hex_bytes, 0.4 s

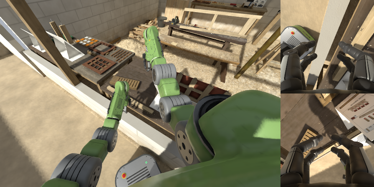R 68 505 660, 1 100 -1, 35 -1 -94, 19, tips 18 -17 146, 18 17 146, -18 17 147, -18 -17 147. L -117 722 423, 0 100 0, 28 0 96, 54, tips 18 34 146, 18 -35 147, -18 -35 147, -18 35 147. Base. Head -26 52. Camera 1549, 0 78 62, 100 0 0

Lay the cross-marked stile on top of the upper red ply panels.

8018097FC800800800DA18008008008008008008008008008008008007FC7FC7FC800800800926800800800800800800800800800800800800A289656CF800800
